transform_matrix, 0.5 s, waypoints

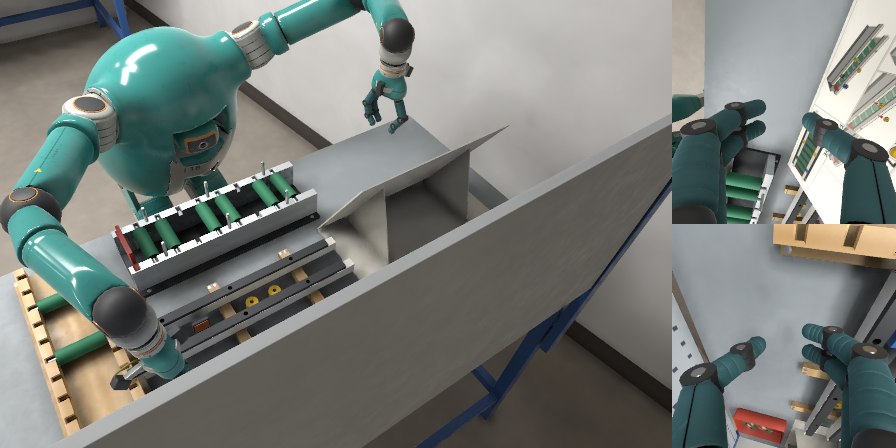R 662 -420 102, 22 17 -96, -98 7 -21, 35, tips 0 -27 145, 12 25 147, -12 26 147. L 486 307 184, -1 0 -100, 100 0 -1, 35, tips 0 27 145, 12 -25 147, -12 -26 147. Base. Camera 1086 -565 984, -43 51 -75, 73 68 5
right matrix: -0.036 -0.976 0.216 0.662 -0.982 0.074 0.173 -0.420 -0.185 -0.206 -0.961 0.102; gripper: 0.035; thumb: 0.000 -0.027 0.145; index: 0.012 0.025 0.147; middle: -0.012 0.026 0.147
left matrix: 0.003 1.000 -0.009 0.486 1.000 -0.003 0.003 0.307 0.003 -0.009 -1.000 0.184; gripper: 0.035; thumb: 0.000 0.027 0.145; index: 0.012 -0.025 0.147; middle: -0.012 -0.026 0.147
base: 0.000 0.000 0.000

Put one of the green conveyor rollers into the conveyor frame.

right matrix: -0.035 -0.976 0.214 0.662 -0.982 0.073 0.172 -0.420 -0.184 -0.204 -0.961 0.102; thumb: 0.000 -0.026 0.145
left matrix: 0.003 1.000 -0.007 0.486 1.000 -0.003 0.002 0.307 0.002 -0.007 -1.000 0.184; middle: -0.012 -0.026 0.146
base: -0.021 -0.023 -0.208
